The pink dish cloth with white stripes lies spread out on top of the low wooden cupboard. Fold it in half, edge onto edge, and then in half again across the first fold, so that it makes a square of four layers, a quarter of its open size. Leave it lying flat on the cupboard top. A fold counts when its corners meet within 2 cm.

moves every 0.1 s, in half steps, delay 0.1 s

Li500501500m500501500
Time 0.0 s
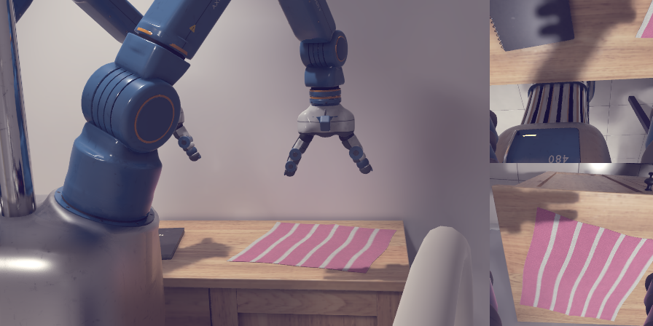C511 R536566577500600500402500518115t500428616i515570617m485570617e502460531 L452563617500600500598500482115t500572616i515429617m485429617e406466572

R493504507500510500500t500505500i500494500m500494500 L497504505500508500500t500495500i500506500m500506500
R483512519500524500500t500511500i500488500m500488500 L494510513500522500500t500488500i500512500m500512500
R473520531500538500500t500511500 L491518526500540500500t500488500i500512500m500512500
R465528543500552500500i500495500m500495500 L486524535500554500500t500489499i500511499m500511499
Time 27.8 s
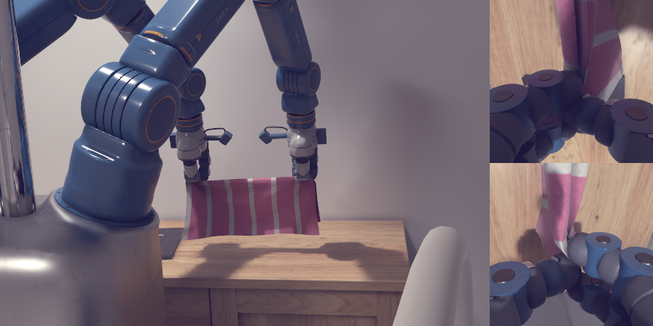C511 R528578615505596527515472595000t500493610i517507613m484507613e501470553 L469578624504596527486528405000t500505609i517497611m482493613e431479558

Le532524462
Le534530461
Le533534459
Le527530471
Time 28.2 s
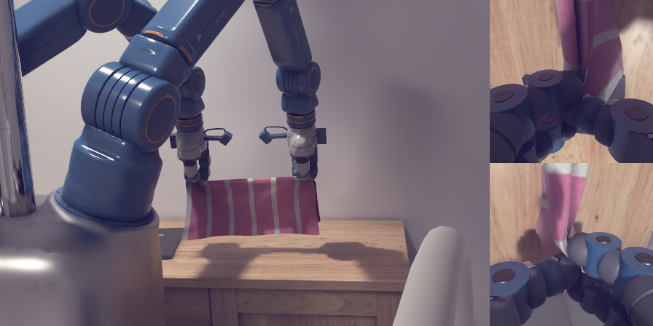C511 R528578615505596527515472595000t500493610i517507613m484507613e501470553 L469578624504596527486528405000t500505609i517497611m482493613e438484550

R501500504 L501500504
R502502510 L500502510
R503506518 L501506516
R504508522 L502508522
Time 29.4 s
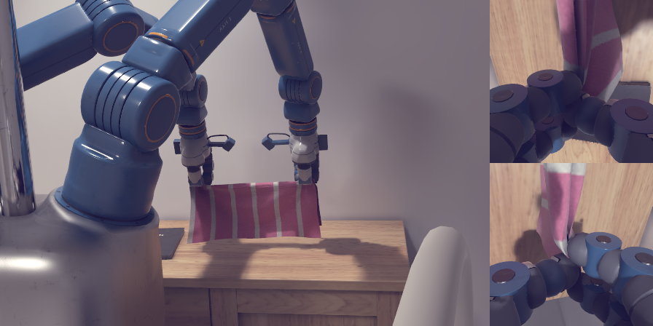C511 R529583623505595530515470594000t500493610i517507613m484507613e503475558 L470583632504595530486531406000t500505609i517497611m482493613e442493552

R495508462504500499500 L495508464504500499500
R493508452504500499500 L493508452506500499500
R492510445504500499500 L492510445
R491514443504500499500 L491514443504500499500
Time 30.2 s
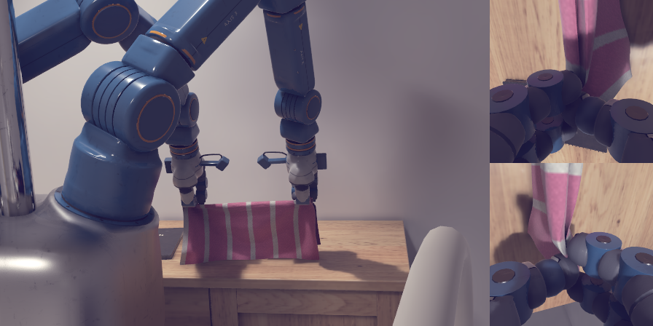C511 R526589603505593536515464592000t500493610i517507613m484507613e509472547 L467589611505593536486537408000t500505609i517497611m482493613e443488537

R492550457512500498500 L492550459510500498500
R495556460514500497500 L492556459512500498500
R494558458514500499500 L494558456514500497500
R492556459512500500500 L495556460514500497500
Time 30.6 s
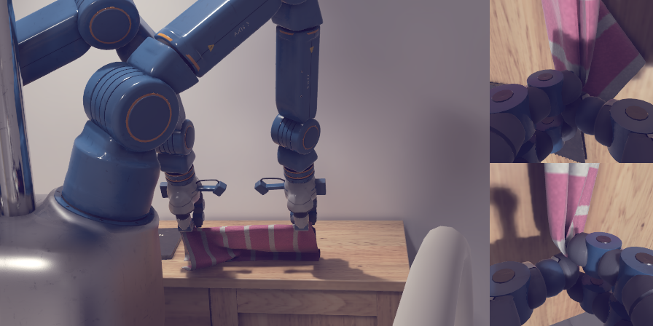C511 R525600594507590543514456589000t500493610i517507613m484507613e518479541 L466600602507590544486544411000t500505609i517497611m481493613e445491533

R493550463512500498500 L493550463510500498500
R494540469510500498500 L494540467508500499500
R497528474506500499500 L495528474506500499500e506516499
R497516482504500499500 L497516482504500499500e501506506
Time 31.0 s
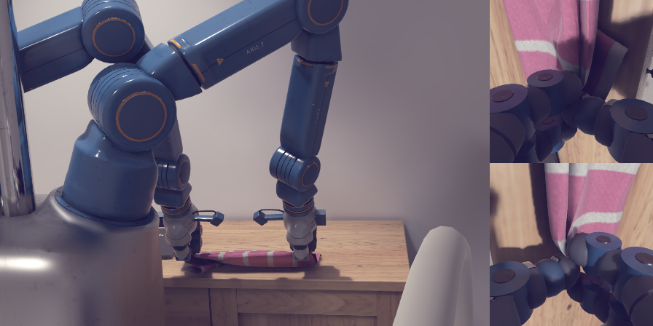C511 R523611586508586551513448585000t500493610i517507613m484507613e527490536 L464611594508586551487552415000t500505609i517497611m481493613e447497530

R499506492 Le500502502
hold
hold
L500500500
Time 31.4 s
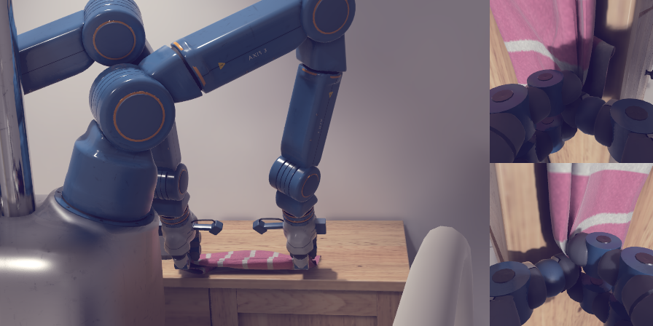C511 R523613583508585552513447584000t500493610i517507613m484507613e529493534 L464613591508585553487553416000t500505609i517497611m481493613e448498531

hold
hold
Le498496513
Le493488530
Le489484549
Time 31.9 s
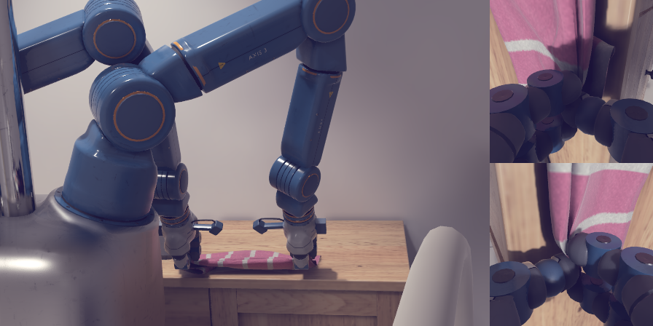C511 R523613583508585552513447584000t500493610i517507613m484507613e529493534 L464613592508585553487553416000t500505609i517497611m481493613e448497532

L500500500e486484557
Le483486562
R500492500 L500492502502500500500e483484552
R499476506504498499500 L501476506504500499500e486478523
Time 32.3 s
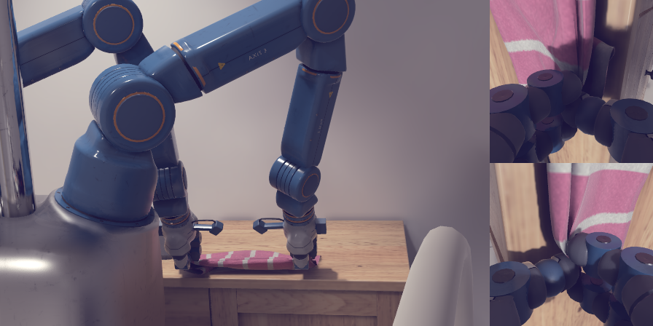C511 R523613583508585552513447584000t500493610i517507613m484507613e529493534 L464613592508585553487553416000t500505609i517497611m481493613e445494543

R500458512506498499500 L503458514506500499500
R501444518508500499500 L504442520508500499500
R503434526512500498500 L505432528510500498500
R504432532512500498500 L504432532512500498500
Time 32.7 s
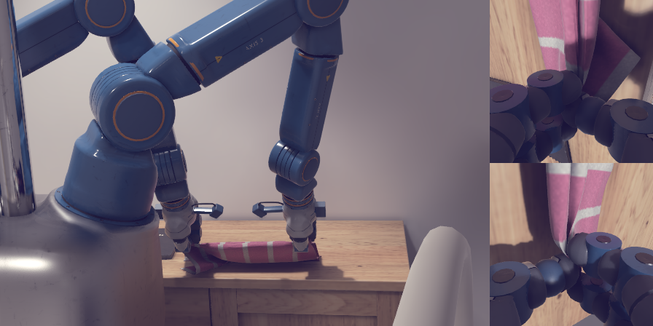C511 R523603587509582557512443581000t500493610i517507613m484507613e526486532 L465603595509582557488558419000t500505609i517497611m481493613e441487545

R507432535512500498500 L505434536512500498500
R505434538512500500500 L507434537512500500500
R506436542512500500500 L508436541512500500500
R508440545512500498500 L508440545512500498500
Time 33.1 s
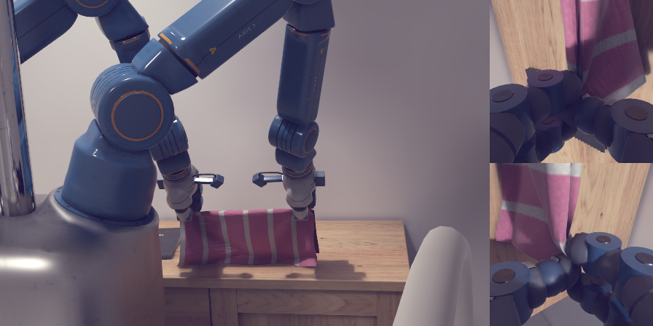C511 R525588595510576564512435575000t500493610i517507613m484507613e521477527 L466588603510576564488565425000t500505609i517497611m481493613e436479543

R507450552512500498500 L508450553512500498500
R509464561512500498500 L509464559512500498500
R510476567512500498500e507514515 L510476567512500498500
R511486571510500498500e510522523 L511484571510500498500
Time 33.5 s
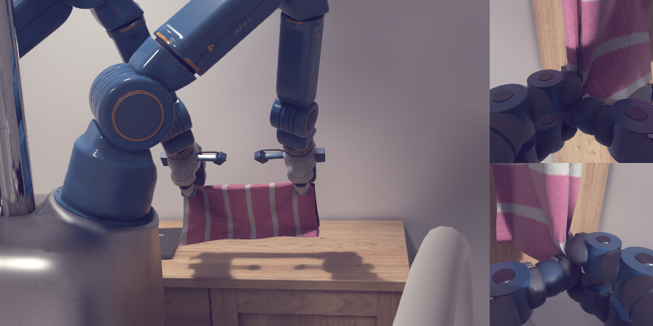C511 R527578607511570570511429570000t500493610i517507613m484507613e518474528 L468578615511570570489571431000t500505609i517497611m481493613e433475545

R511492569508500499500e506522533 L511492569508500499500
R508494564e503518536 L509496561
R507498552e500514533 L505498552502500500500
R507500535e498510525 L505500538
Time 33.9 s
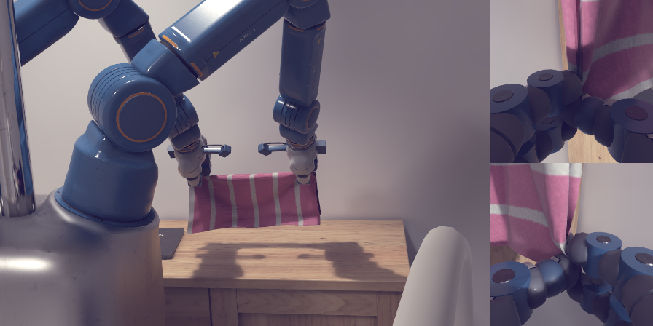C511 R529577622511567573510426566000t500493610i517507613m484507613e520478534 L470577630511567573490574434000t500505609i517497611m481493613e434479552

R504498522e499506516 L504500522
R501498508e499502506 L501498508
Re498500502
hold
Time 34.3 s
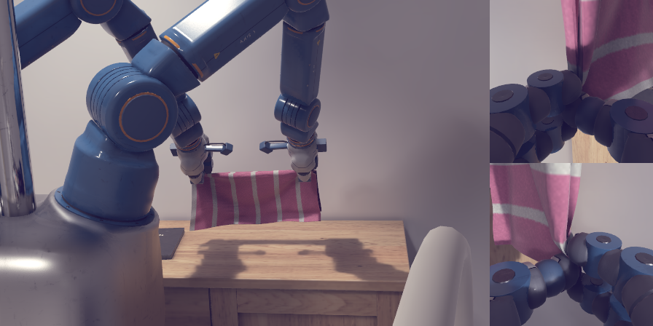C511 R529577626511567573510426566000t500493610i517507613m484507613e520480538 L471577634511567574490574434000t500505609i517497611m481493613e434481556

hold
hold
hold
hold
